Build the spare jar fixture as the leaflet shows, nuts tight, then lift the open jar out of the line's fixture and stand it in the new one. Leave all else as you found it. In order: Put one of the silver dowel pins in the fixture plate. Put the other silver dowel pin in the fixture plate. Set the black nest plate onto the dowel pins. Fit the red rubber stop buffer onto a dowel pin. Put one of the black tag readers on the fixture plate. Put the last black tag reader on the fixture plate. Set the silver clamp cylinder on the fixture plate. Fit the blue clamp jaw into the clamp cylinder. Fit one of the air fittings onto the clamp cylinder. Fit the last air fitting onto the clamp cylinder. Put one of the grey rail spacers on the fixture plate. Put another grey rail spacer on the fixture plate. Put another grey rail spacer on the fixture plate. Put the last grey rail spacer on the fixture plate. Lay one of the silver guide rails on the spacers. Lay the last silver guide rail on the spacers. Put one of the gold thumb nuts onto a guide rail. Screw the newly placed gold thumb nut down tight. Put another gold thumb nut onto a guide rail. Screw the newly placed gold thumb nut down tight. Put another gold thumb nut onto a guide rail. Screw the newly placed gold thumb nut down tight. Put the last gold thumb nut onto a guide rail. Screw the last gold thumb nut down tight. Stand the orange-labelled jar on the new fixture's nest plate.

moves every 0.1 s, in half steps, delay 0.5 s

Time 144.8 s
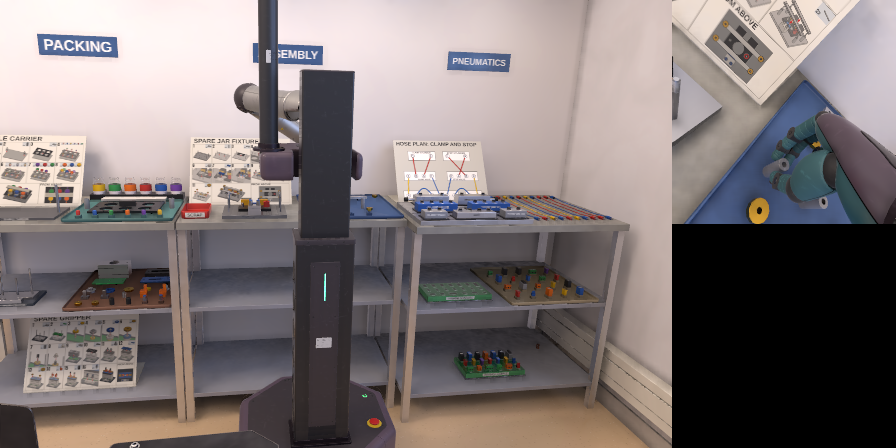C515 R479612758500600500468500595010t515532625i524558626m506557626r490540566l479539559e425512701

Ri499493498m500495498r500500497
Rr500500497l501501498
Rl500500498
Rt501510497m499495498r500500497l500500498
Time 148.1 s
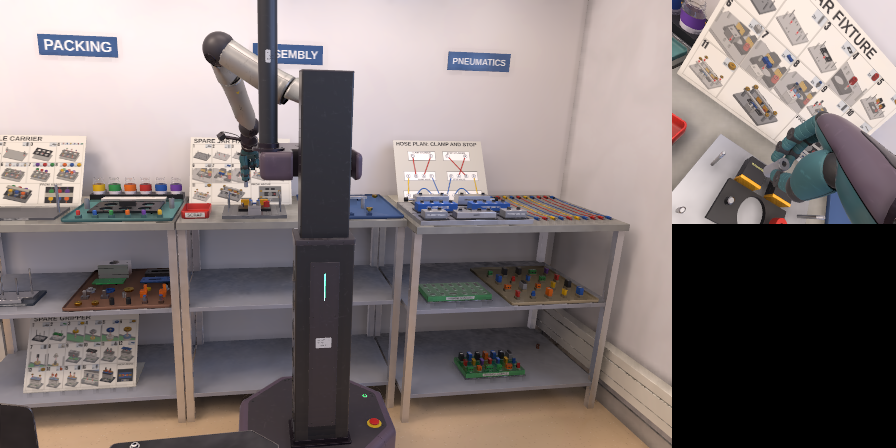C515 R409588740500600502482498598006t515535624i524556625m506556625r490543556l478542551e415472653

hold
hold
R502500498
hold
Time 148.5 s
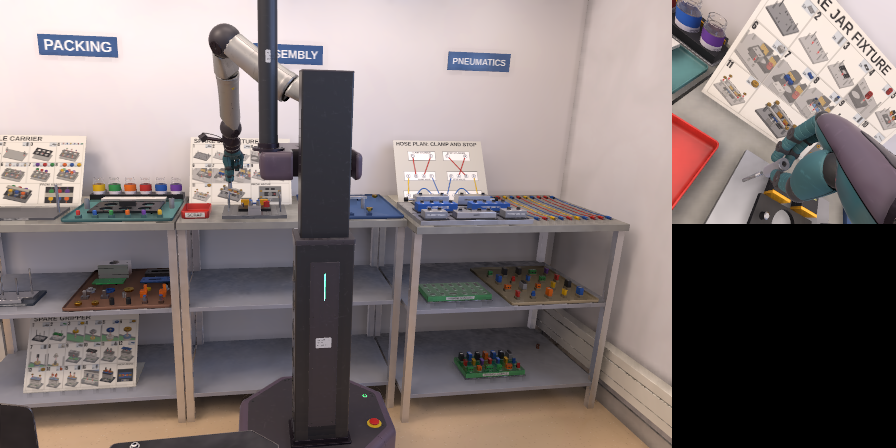C515 R399589738500600504484497599006t515535624i524556625m506556625r490543556l478542551e417470655

hold
R504500499
hold
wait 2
Rt500513496m500496499
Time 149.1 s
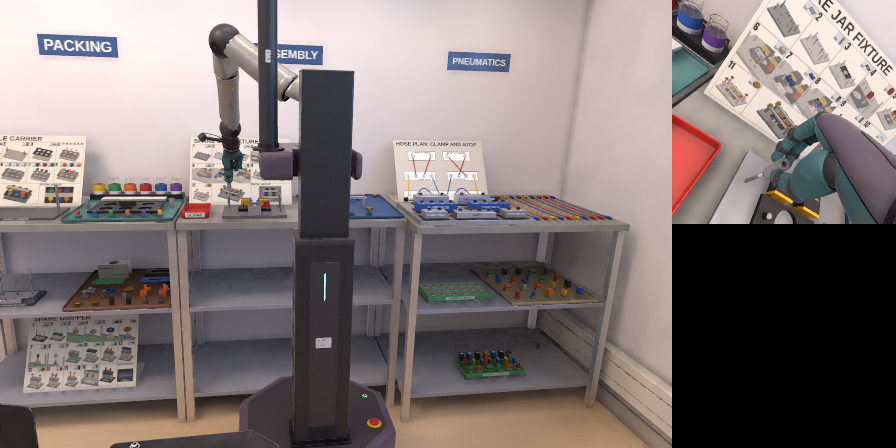C515 R399589738500600503484497599006t515535624i524556625m506556625r490543556l478542551e417470655

R504502499499502504500
R505506497499502506500
R505510497499500506500
R501510496
R502510498
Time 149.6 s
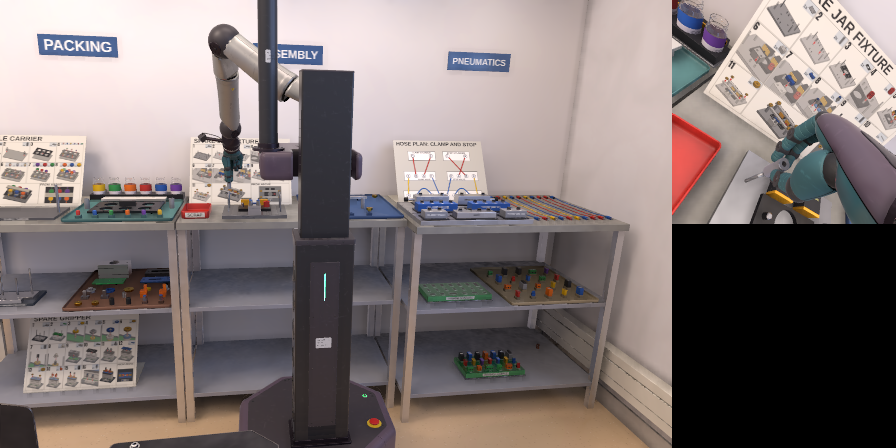C515 R399589738499600503484497599006t515535624i524556625m506556625r490543556l478542551e417470654

R502510498
R502512498
R502512498t502512496m500494497
R502510498
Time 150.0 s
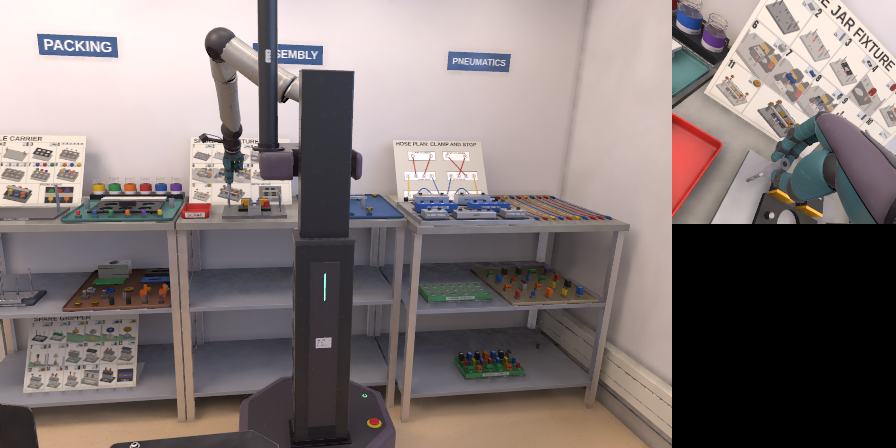C515 R399591738497600502484497599006t514535624i524556625m506557626r490543556l478542551e414474651

R502510498
R502510498
R502510498
R502512498
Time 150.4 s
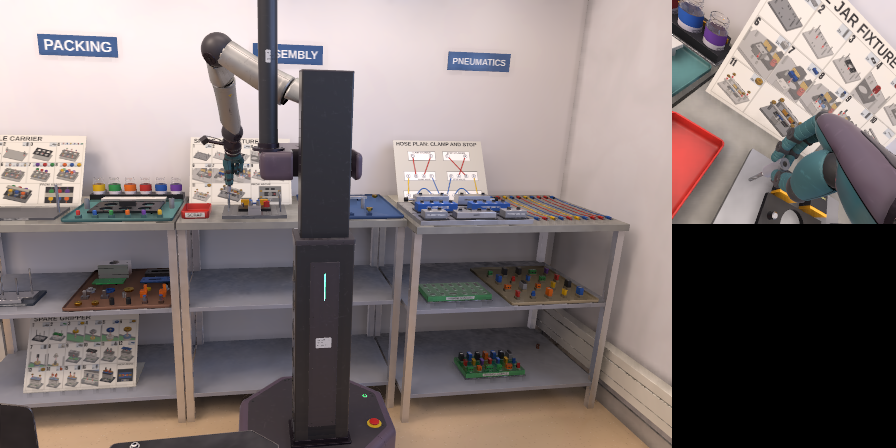C515 R399593738497600502484497599006t514535624i524556625m506557626r490543556l478542551e412477650

R503512496e497510504
Re499504504
hold
hold
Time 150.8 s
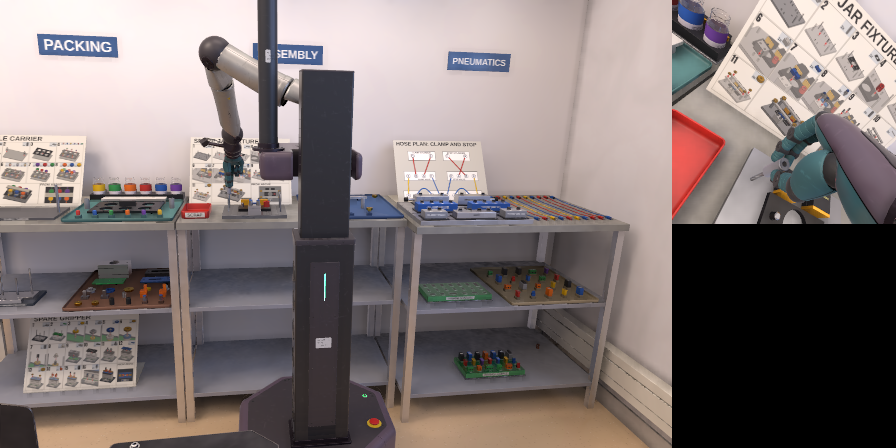C515 R399594738497600502484497599006t515535624i524556625m507557625r490543556l478542551e410480649

hold
hold
R502502498
R502508498
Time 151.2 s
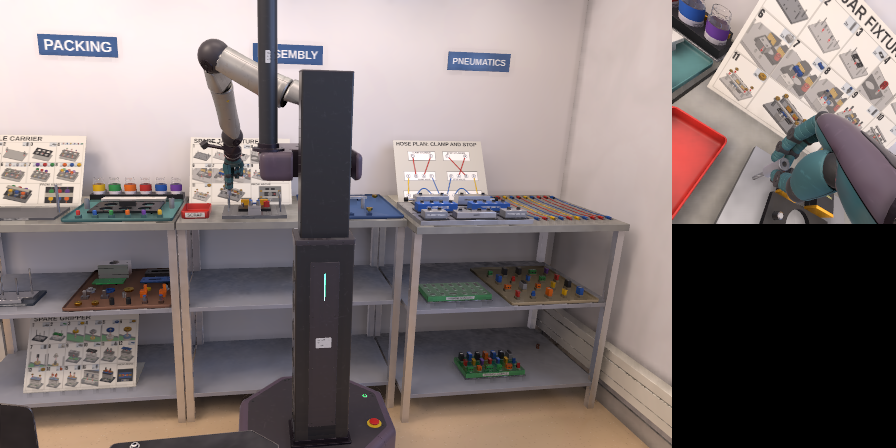C515 R399596738497600503484497599006t515535624i524556625m507557625r490543556l478542551e410481649

R502518498
R502528498
R502536498
R502540500
R502540500
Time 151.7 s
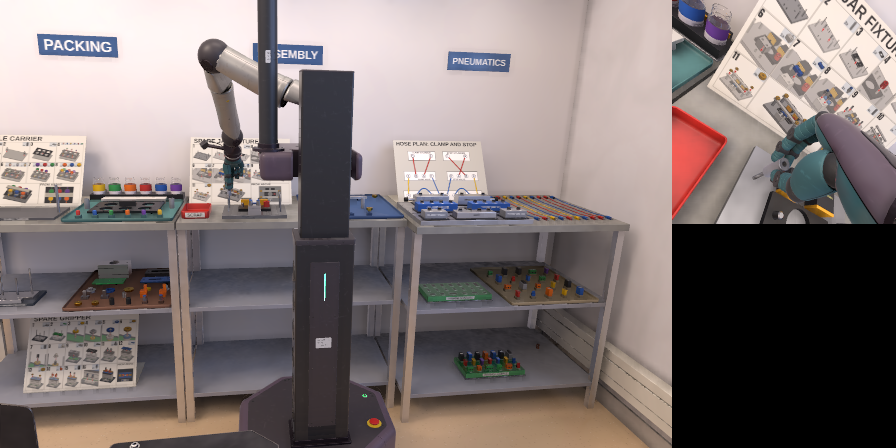C515 R399596738497600502484497599006t515535624i524556625m507557625r490543556l478542551e410482649

R502540498
R502532498
R502522498i498491496m499495498
R502512498
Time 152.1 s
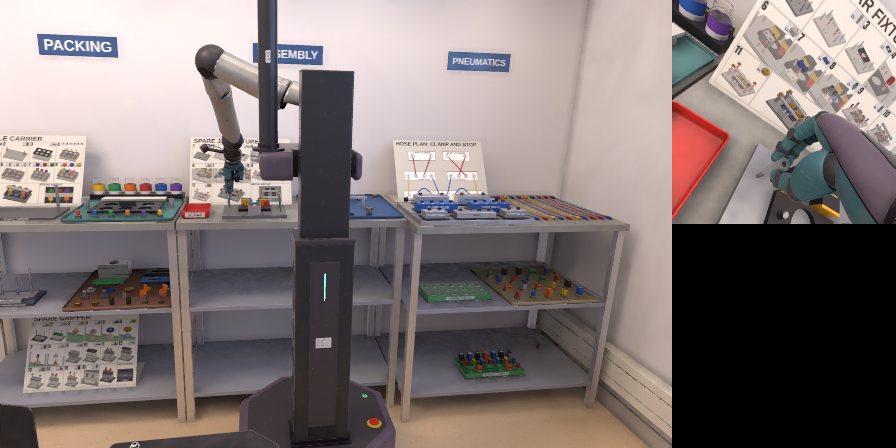C515 R399601738497600502484497599006t515535624i524556625m507557625r490543556l478542551e407488648

hold
hold
hold
hold
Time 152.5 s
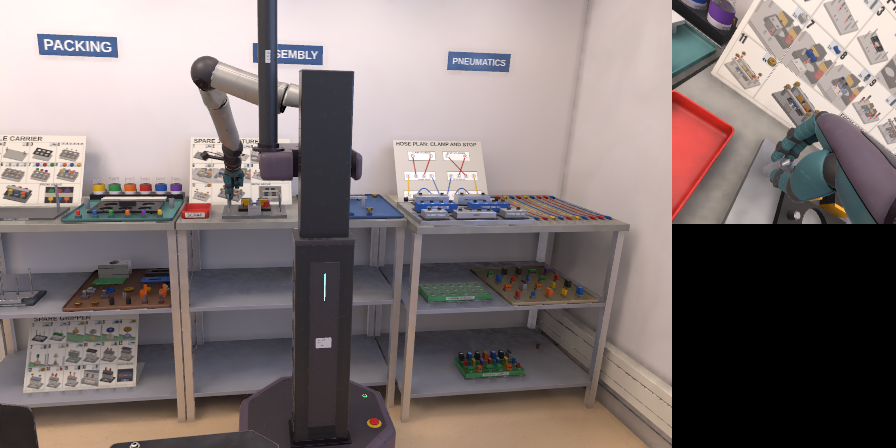C515 R399607738497600502484497599006t515535624i524556625m507556625r490543556l478542551e404496646

hold
hold
R504496499
hold
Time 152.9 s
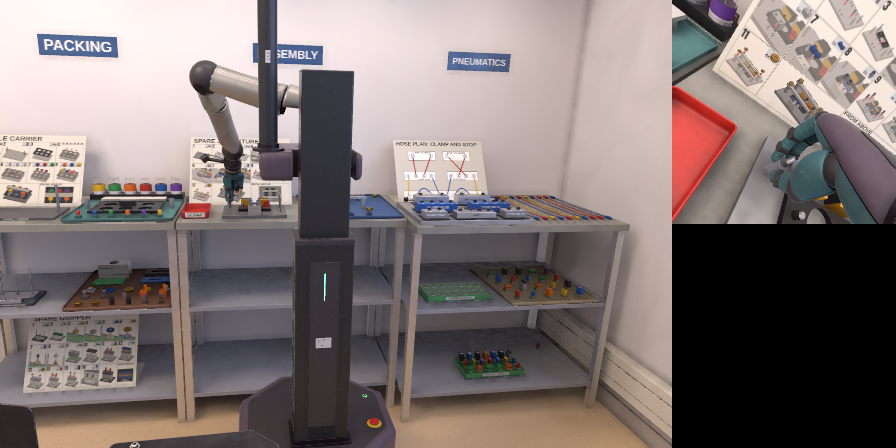C515 R399608738497600502484497599006t515535624i524556625m506556625r490543556l478542551e404497646

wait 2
Rt501509498i499493498m500497499
Rt500503499i500498499m500499499
Rt500499500i500501500m500501500
Rt500497500i500503500m500503500
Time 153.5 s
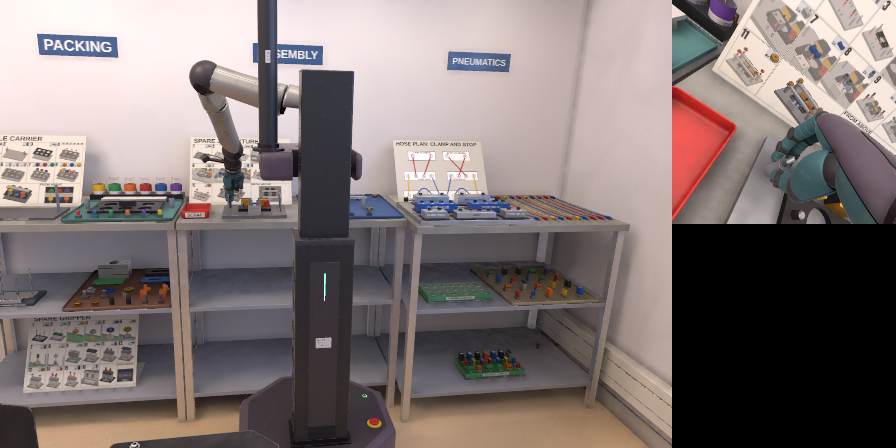C515 R399608738497600502484497599006t515535624i524556625m506556625r490543556l478542551e404497646

Rt500495500i500505500m500505500
Rt500491500i499510500m500511500r500499504l500498504
Rt500494500m500509500r500499503l500499503
Rr500498506l501498506
Rm500501500l500500503
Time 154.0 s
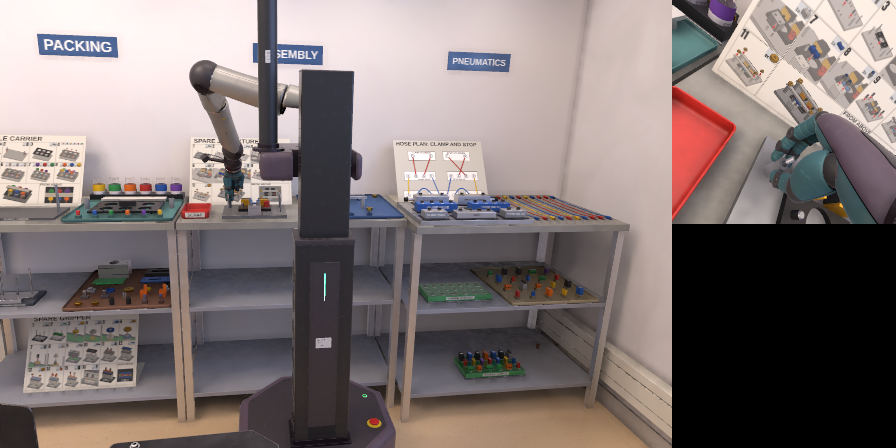C515 R399608738497600502484497599009t515533625i524558625m506557625r490543556l478542551e404497646

Rl500500503
Rr500500502l500500502
R502496498r500500502
R502494498r500500502
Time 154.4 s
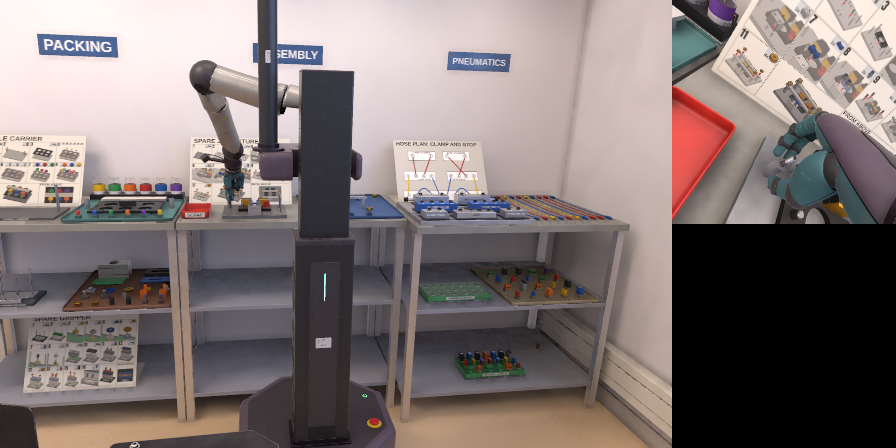C515 R399608738497600503484497599027t515526625i524567625m506568625r490542559l478540554e404497646

R502484498r500500502l501500501
R504468499t500498500i500502500m500503500r500500502
R516438502
R535414507
R580420516
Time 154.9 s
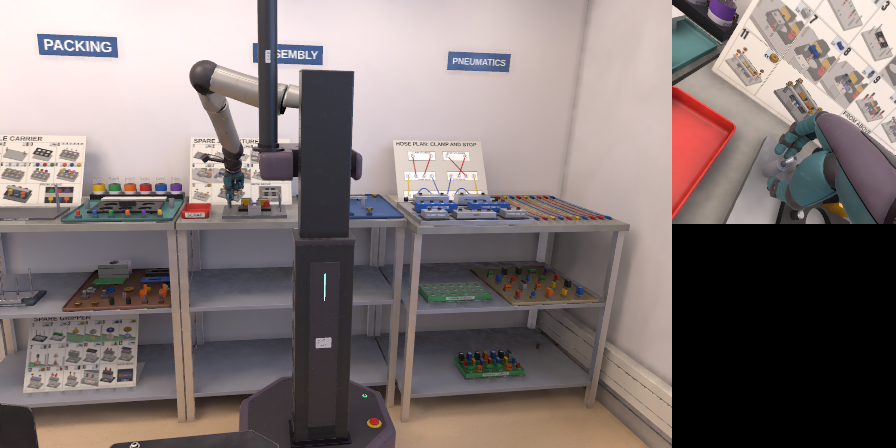C515 R399608738497600502484497599028t515525625i523568625m506568625r490540564l478540558e404496646

R623442527498500500500e510478516
R657468534e495520532
R670484538498500498500
R676492539
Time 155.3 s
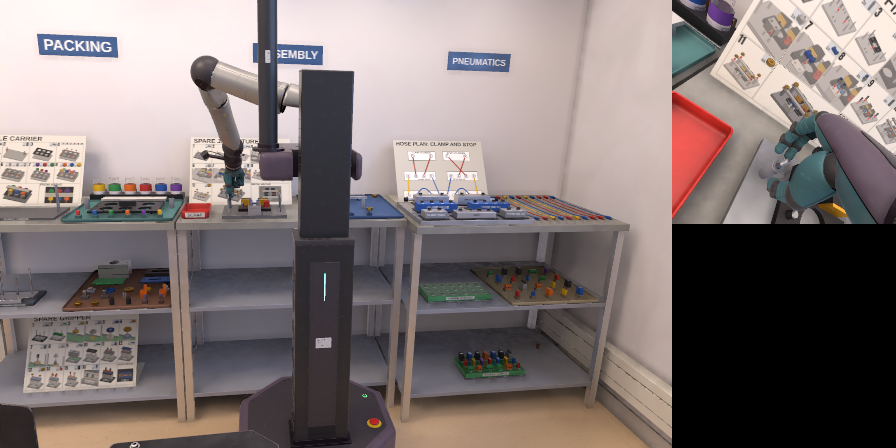C515 R400602738496600503484497599031t515524625i523570625m506570625r490540566l479540559e407488647

R678496540
R680498540500500498500
R680498540
R678498540498502498500
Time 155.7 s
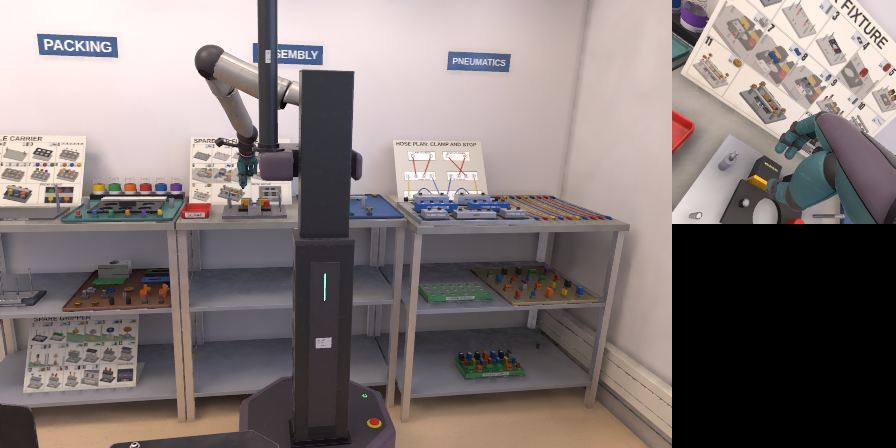C515 R419593742497600502484498599032t515523625i523570625m506571625r490540566l479540559e407488651

R680498540
R680504540
R676512537498500498500
R661528533
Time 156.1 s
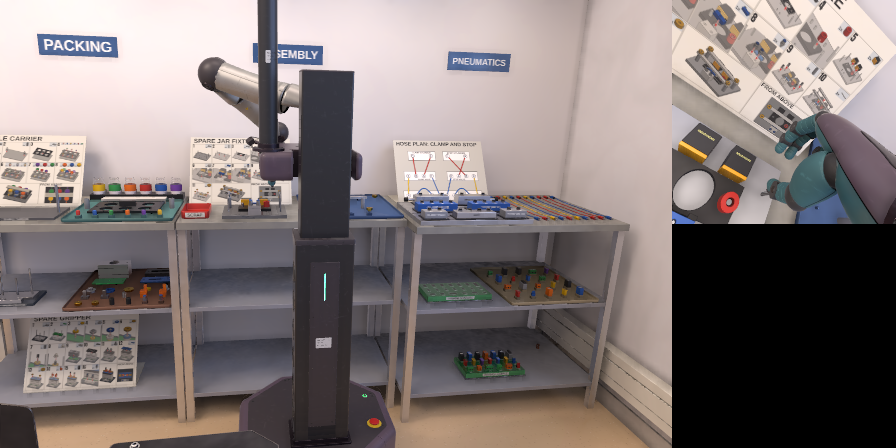C515 R447593749498600501484498599032t515523625i523570625m506571625r490540566l479540559e408497667

R635544527e584562610
R594552519e563560577
R557548509e543552547
R526532502
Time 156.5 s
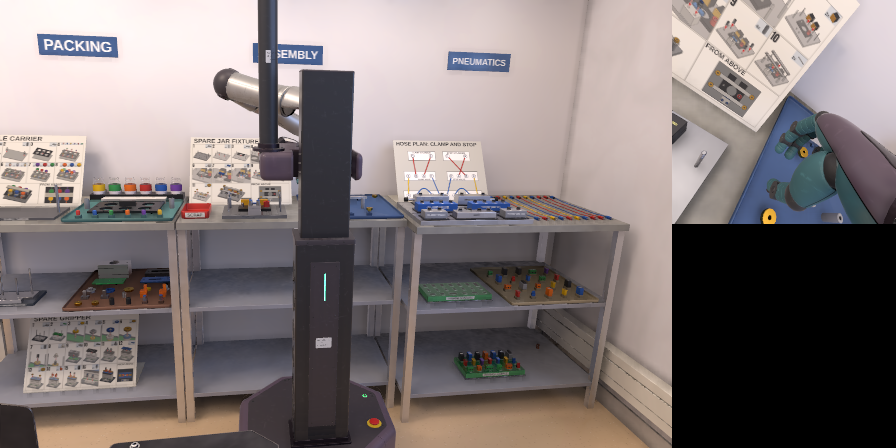C515 R475593756499600501485499599032t515523625i523570625m506571625r490540566l479540559e418504691

R512518500
R504506499
hold
hold
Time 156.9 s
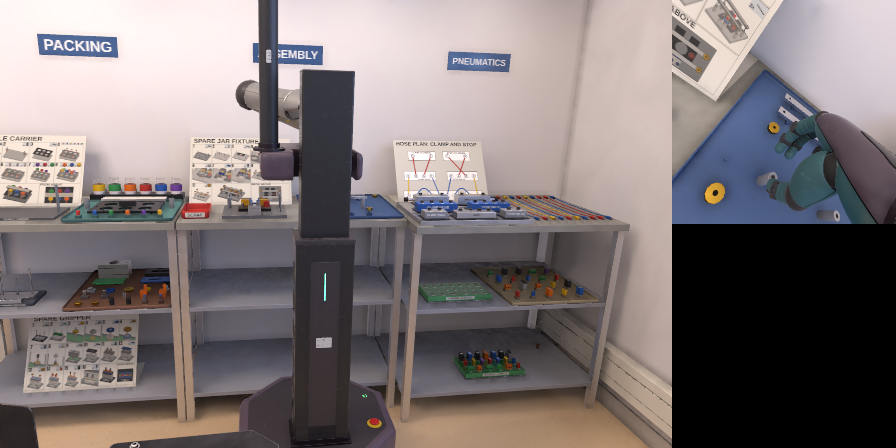C515 R495600760500600500485500599032t515523625i523570625m506571625r490540566l479540559e429512705

R502506498
R500516498
R500530498
R500540500
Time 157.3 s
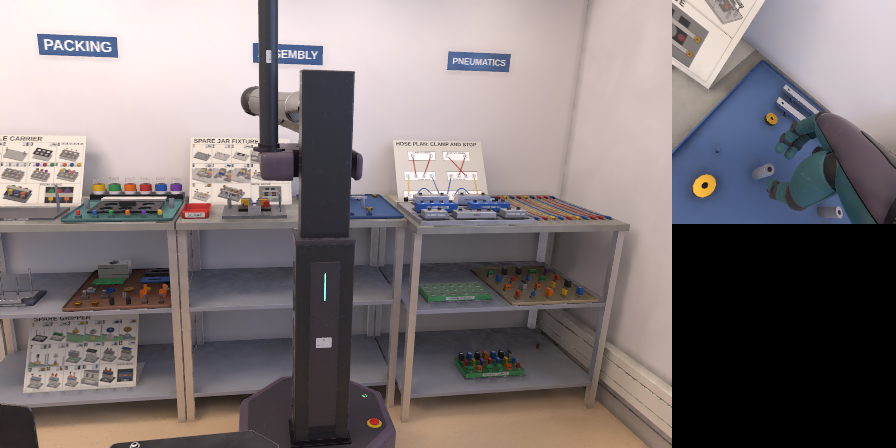C515 R497603761500600500485500599032t515523625i523570625m506571625r490540566l479540559e430514706

R500540500
R502532498
R502520498
hold
hold
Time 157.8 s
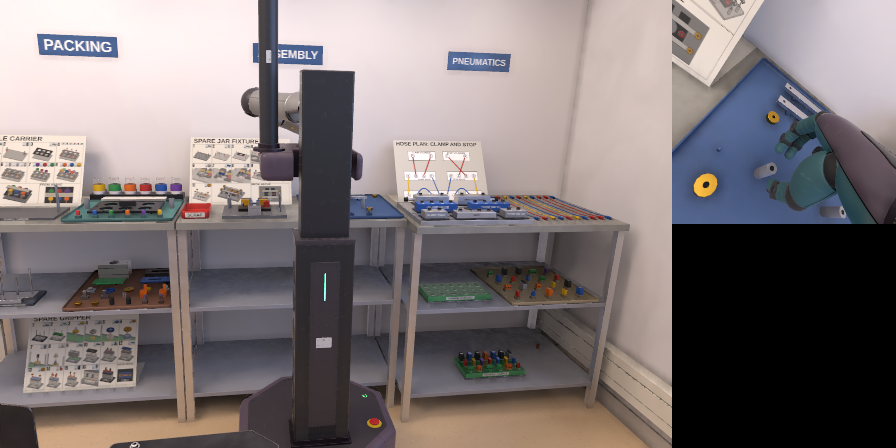C515 R497606761500600500485500599032t515523625i523570625m506571625r490540566l479540559e431517707

Rt500506500i500495500m500495500
hold
R500500498t500506500i500495500m500495500
Rt500505500i500495500m500495500
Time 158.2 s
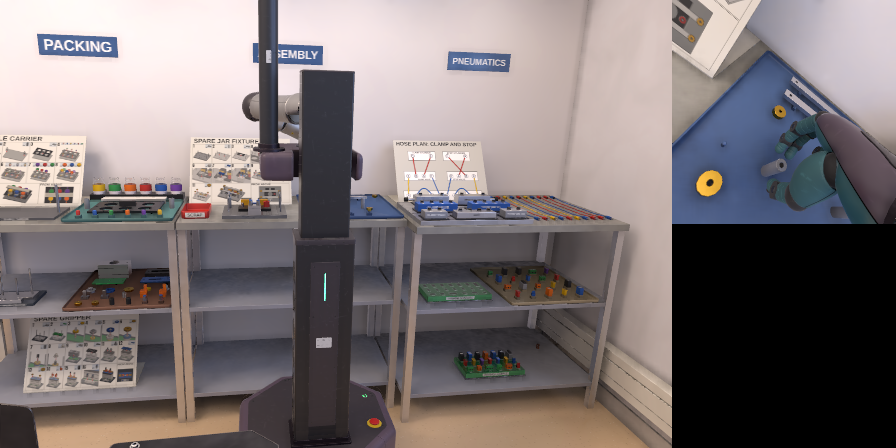C515 R497611761500600500485500599032t515523625i523570625m506571625r490540566l479540559e431520707

Rt500504500i500495500m500495500
Rt500505500i500495500m500495500
Rt500505500i500495500m500495500
Rt500505500i500495500m500495500
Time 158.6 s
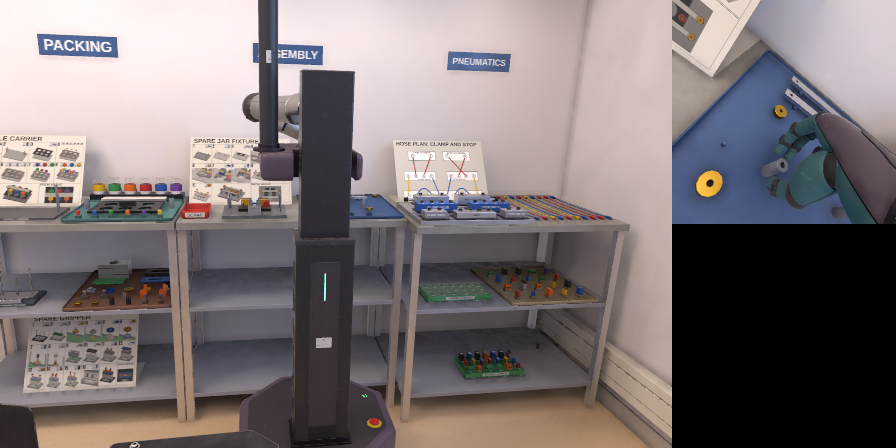C515 R497611761500600500485500599023t515528625i523566625m506566625r490540566l479540559e431520707

Rt500500499i500499500m500495500
Rt500503499i500498499m500499499
R502500498t501508498i499496499m500499499r500500499
Rt501513496i499494498m500497498r500500497l500500497
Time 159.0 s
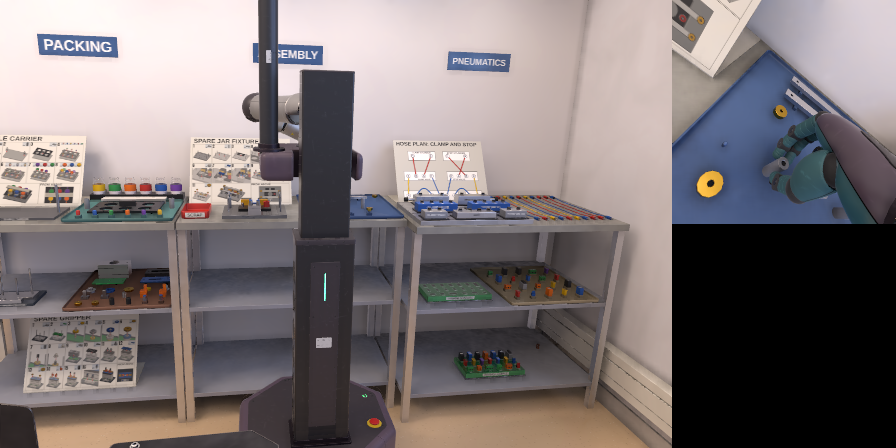C515 R496611761500600500485500599012t515533625i524560626m506560625r490540566l479540559e431520707

Rt501512497
Ri499493498m500496498r500500497
R502500498t502510497r500500497l501500498
Rl501501498
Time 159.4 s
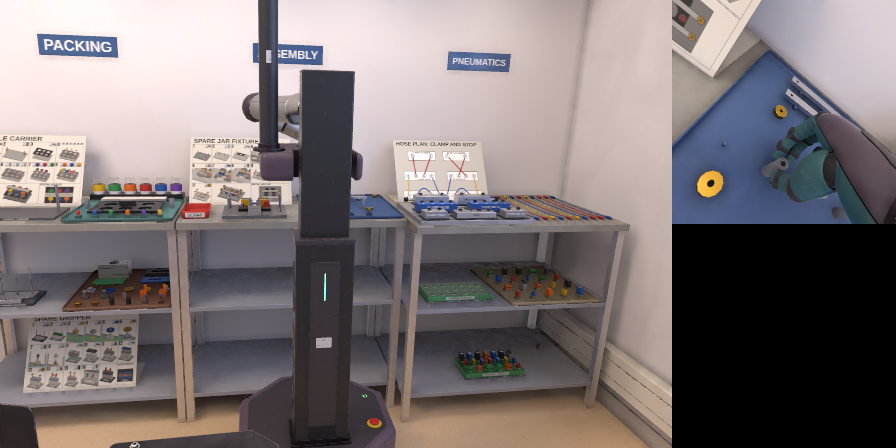C515 R496611761500600500485500599009t515533625i524559626m506557625r490540566l479540559e431520707

Rr500500497l500501498
Ri498492497r500500497l500500498
Rt502511497l500500498
Rr500501498l500501498
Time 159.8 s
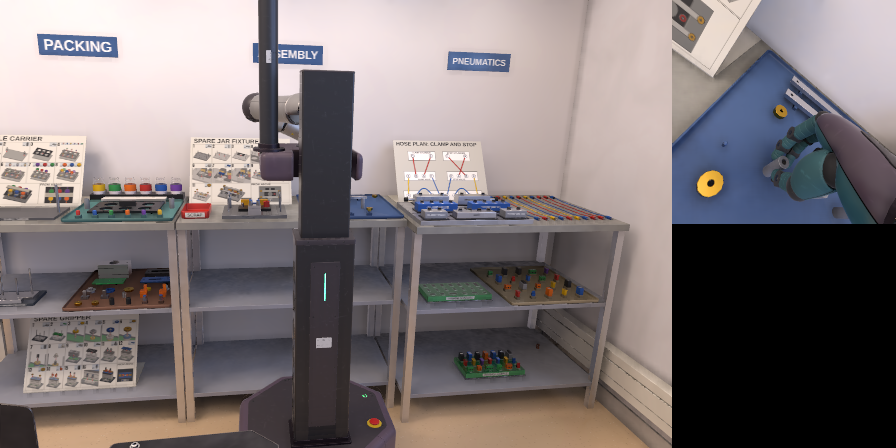C515 R496611761500600500485500599007t514536624i524559626m506557625r490540562l479540556e431520707

R502498498t503512496l500501498
Rr499501498
Rm500496498r499501499l500501499
R502496498t503512496i498492497
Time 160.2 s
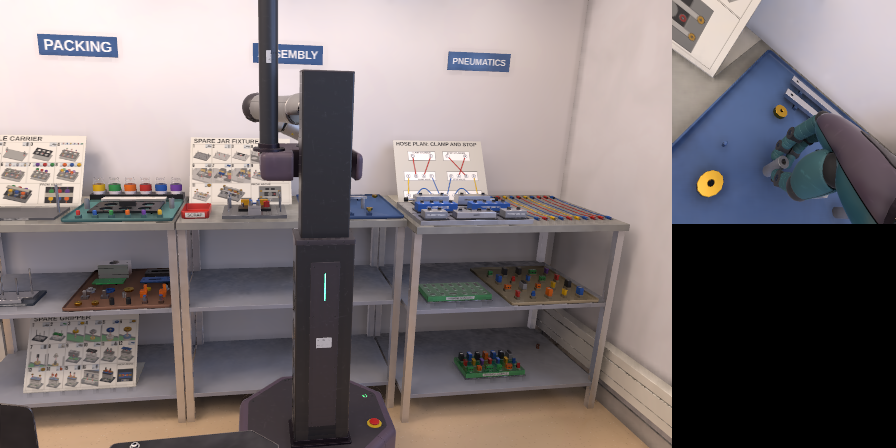C515 R496612761500600500485500599007t514536624i524558626m506557625r491540559l479540553e431520707

R502484498t503513496i498491497r500502499
R500464498
R496428497e490452488
R487394494e474432472
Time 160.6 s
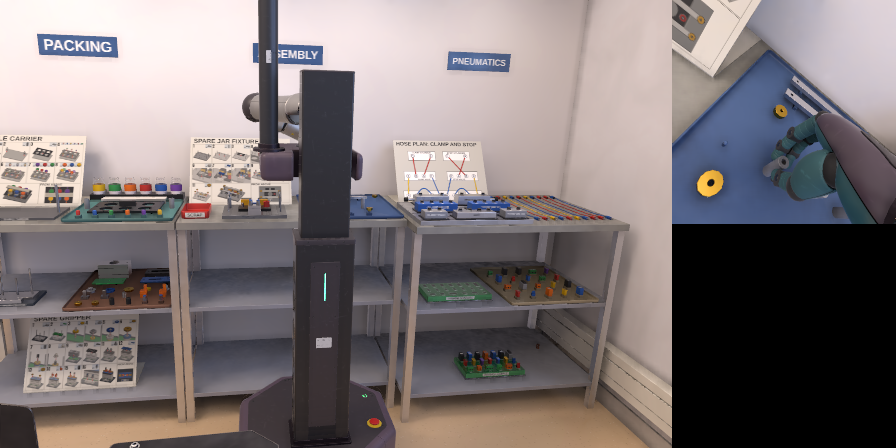C515 R496612761500600500485500599007t515536624i524559626m506557625r490541557l478542551e431520707

R453382477
R413390460
R373422442
R349454432502500500500e409436344
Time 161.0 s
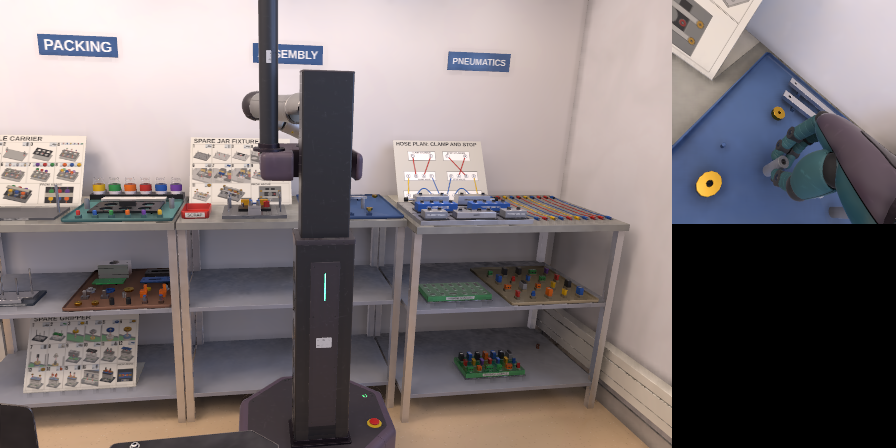C515 R496607761500600500485500599006t515536624i524559626m506557625r490543556l478542551e430516707

R337480426e413452327
R334492424e429458319
R332498423
R332498423
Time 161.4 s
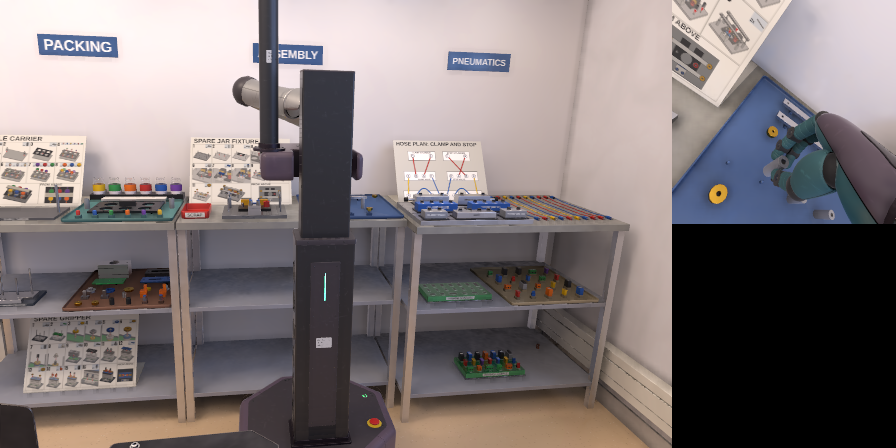C515 R485590756500600501485499599006t515536624i524559626m506557625r490543556l478542551e421503694

R332498423
R330498423502500500500
R330498423
R331498425
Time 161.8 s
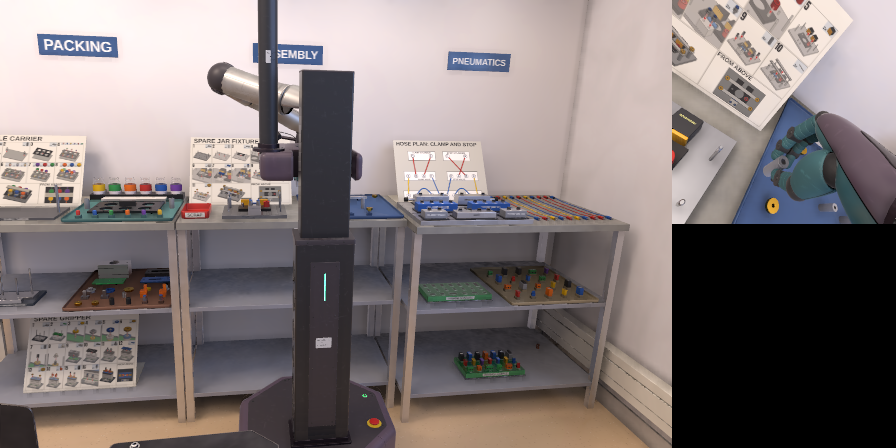C515 R458587745500600501485499599006t515536624i524559626m506557625r490543556l478542551e408495666

R341500429502498500500e542418440
R356500435e544420476
R388504450e533442497
R422506466e521464507
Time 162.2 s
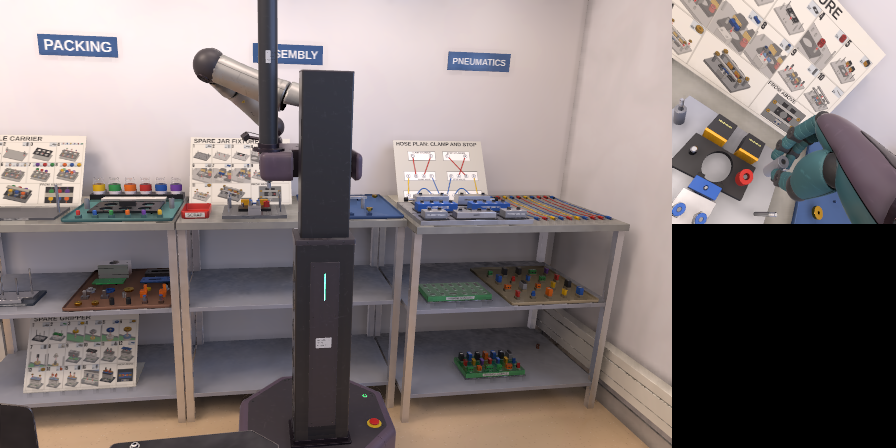C515 R431588733500600502485498599006t515536624i524559626m506557625r490543556l478542551e408486641

R456504481502500502500t504513496i497490496m500496499e511482508
Re505492505
R495500495
hold
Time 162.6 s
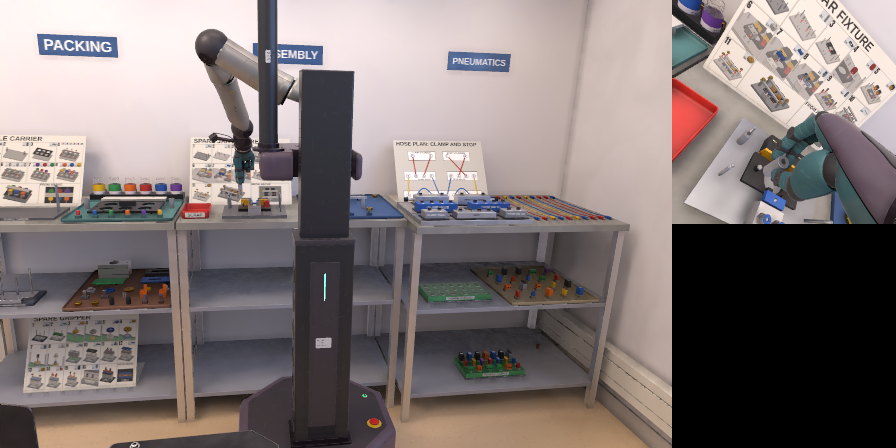C515 R408588723500600502484498599006t515536624i524559626m506557625r490543556l478542551e414474634

hold
hold
R504500499
R507506497502500502500
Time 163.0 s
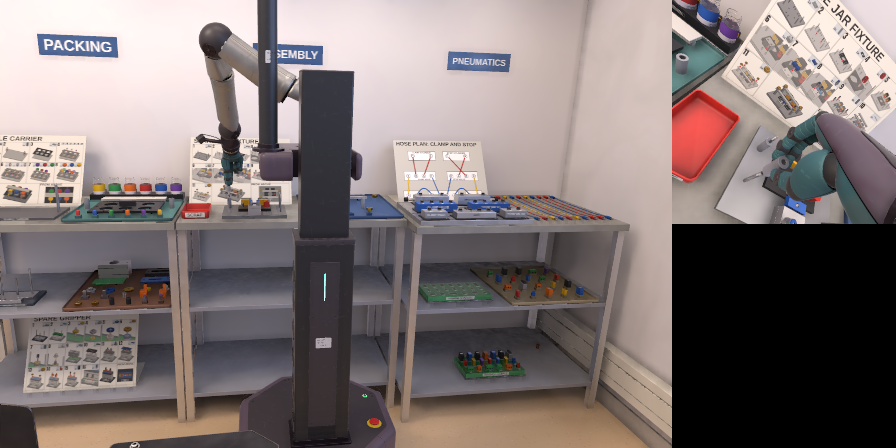C515 R402589721500600503484497599007t516536624i523559626m506556625r490543556l478542551e415472634

R505508495503500507500
R505510495505500507500
R503508494
R503510496t502514496i499490497
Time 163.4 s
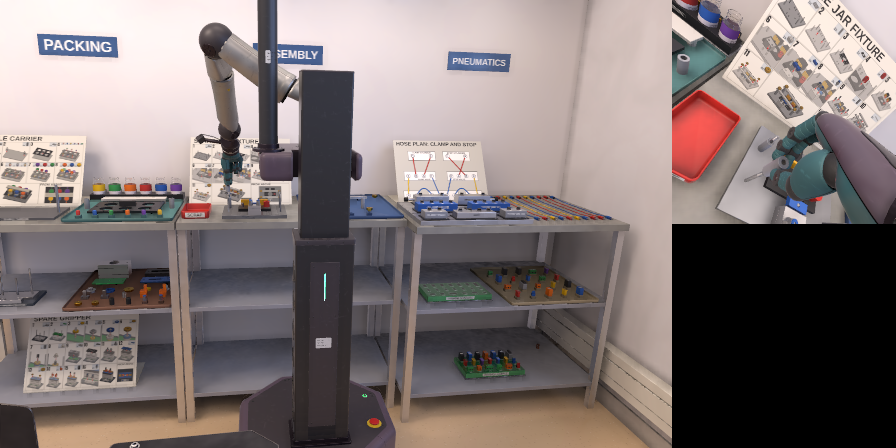C515 R402589721499600503484497599007t516536624i523559626m506556625r490543556l478542551e415472634

R502510498
R502512500
R502512500
R502512500
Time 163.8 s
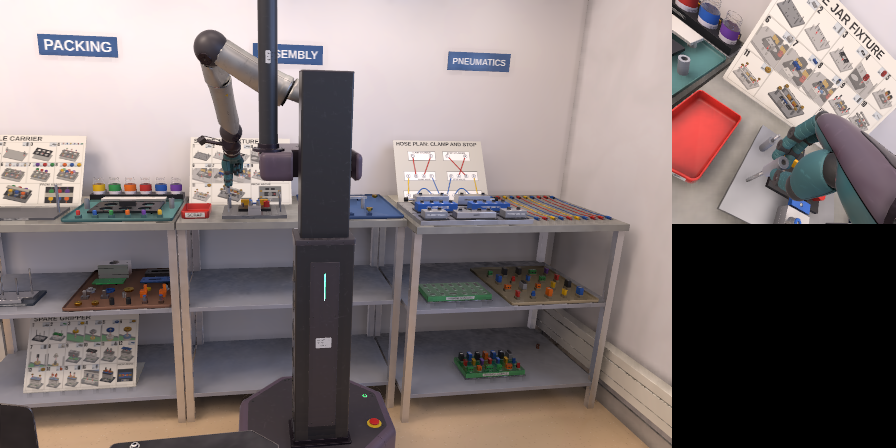C515 R402590720497600505484495599007t516536624i523559626m506556625r490543556l478542551e412479627

R502512498
R502510498
R502510498
R502510500
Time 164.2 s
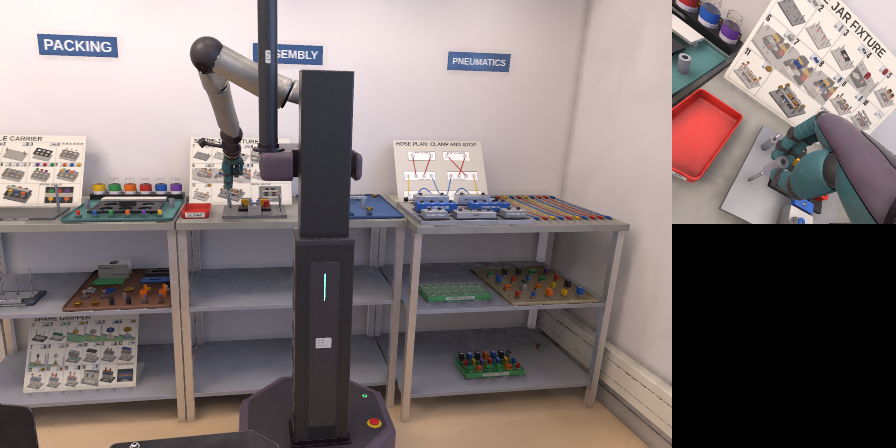C515 R402592720496600505484494599006t515536625i525559626m506556625r490543556l478542551e410483626

R502512500
hold
hold
hold
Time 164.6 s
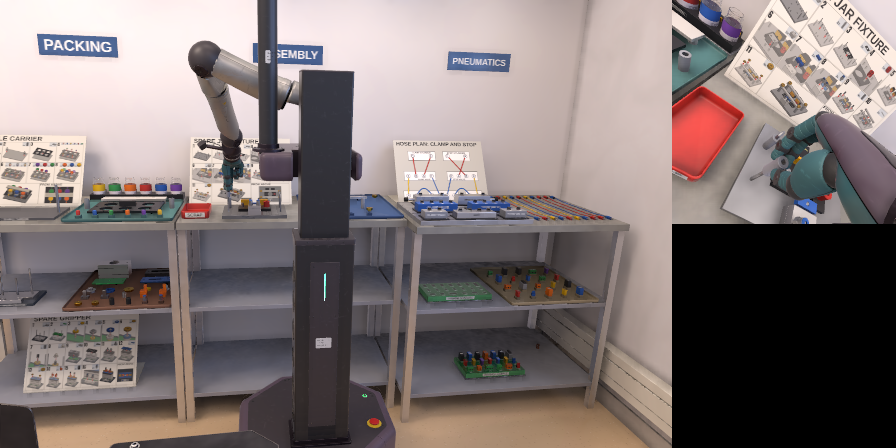C515 R402594720496600505485494599006t515536625i525558626m506556625r490543556l478542551e409485625

R504500499
hold
hold
R502504500
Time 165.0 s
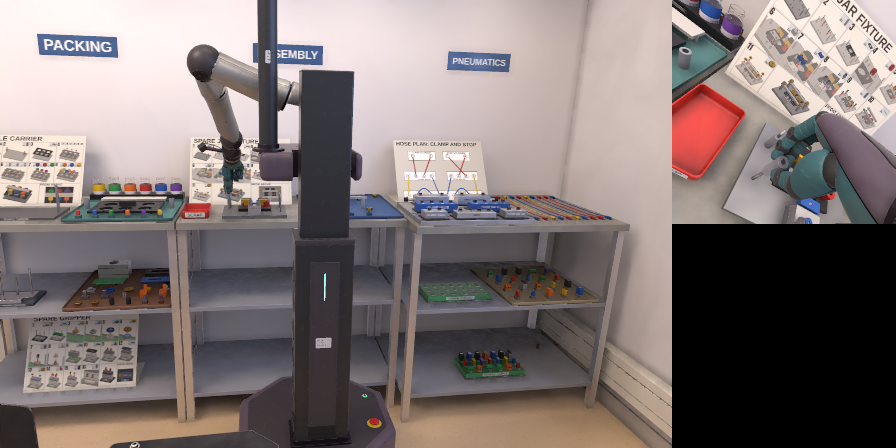C515 R402596720496600505485494599006t515536625i525558626m506556625r490543556l478542551e408487625

R502510500
R502520500
R502528498
R502536498
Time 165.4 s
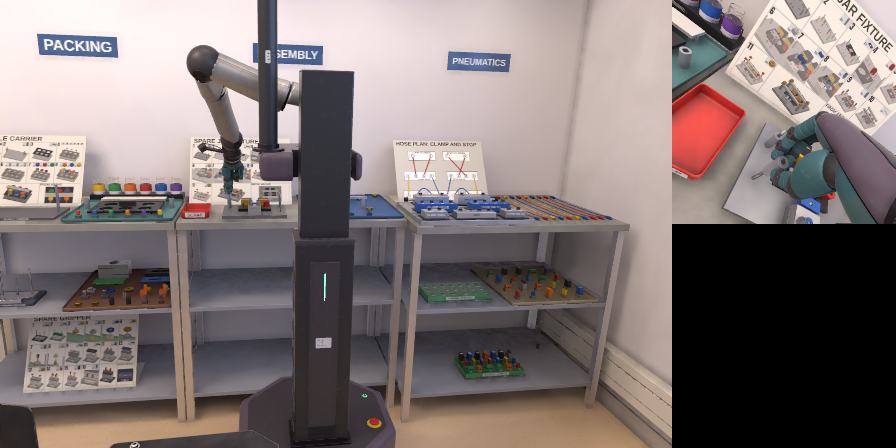C515 R402596720496600505485494599006t515536625i525558626m506556625r490543556l478542551e408488624

R502540498
R502540498
R502538498
R502532498
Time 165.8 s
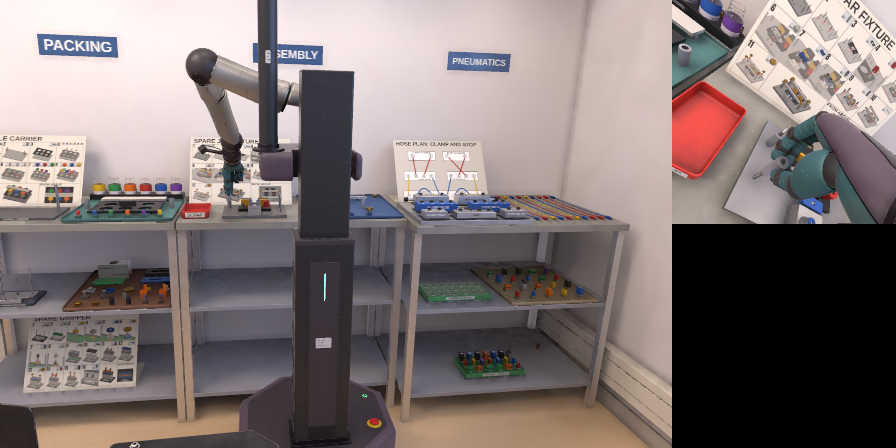C515 R402599720496600505485494599006t515536625i525558626m506556625r490543556l478542551e407491624

R502524500
Ri497489496
hold
hold
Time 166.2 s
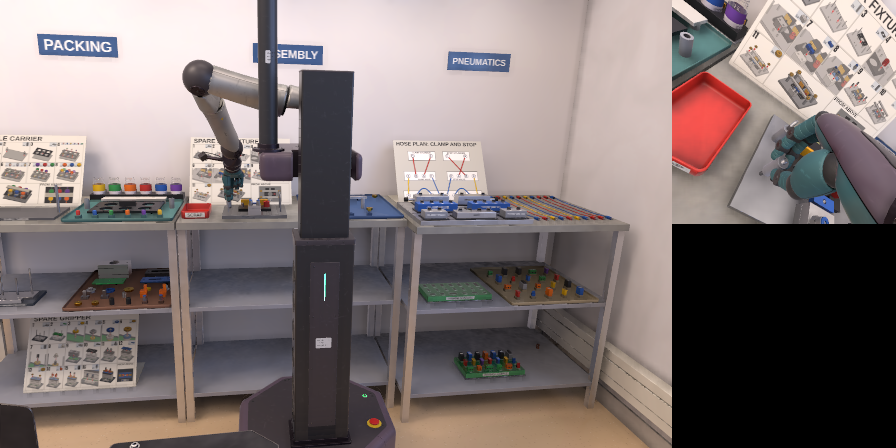C515 R402605720496600505485494599006t515536625i525558626m506556625r490543556l478542551e405500622

hold
Rt502510497i498492497m500498499
R502498498t501503499i499497499m500499500
R502496498t500499500i500501500m500501500
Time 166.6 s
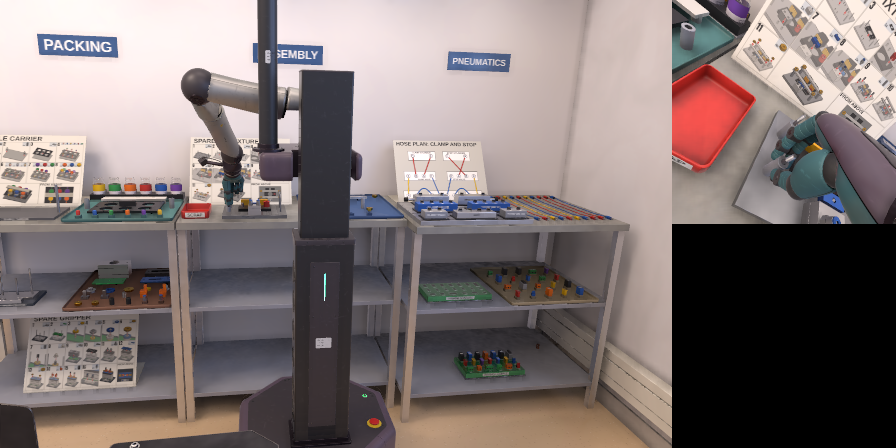C515 R402608720496600505484494599006t515536625i524558626m506556625r490543556l478542551e404504622

R502494498t500497500i500503500m500503500
R502482500t500495500i500505500m500505500
R504466501t500499500i500501500m500502500r500499502l500499501
R519436507t500494500i500506500m500507500l500500502
R540414514t500492500i500508500m500510500r500498506l501498505
